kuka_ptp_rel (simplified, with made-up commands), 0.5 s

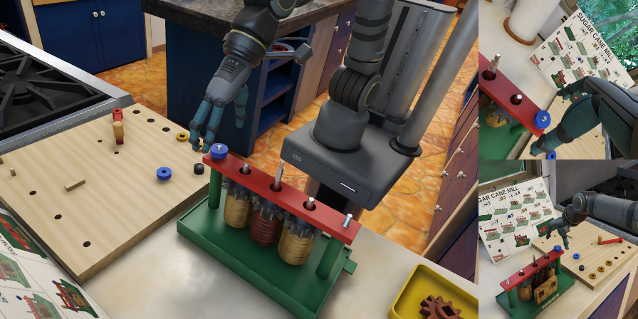R joints 5 4 -2 98 12 42 -19, 526 -16 191, 0 0 -100, 99 11 0, 81, tips 13 -9 103, 18 85 106, 4 89 105. Torso joints 532. Base. Camera 846 267 471, -63 -48 -61, -67 74 11

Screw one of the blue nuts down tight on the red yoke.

PTP_REL {A1 0.17, A2 0.82, A3 0.06, A4 2.19, A5 0.88, A6 -2.92, A7 -1.16}
GRIP(49.7)
SET_thumb({thumb_x 0.1, thumb_y 9.9, thumb_z -0.2})
SET_index({index_x -0.1, index_y -9.5, index_z 0.4})
SET_middle({middle_x 0.1, middle_y -11.8, middle_z 0.0})
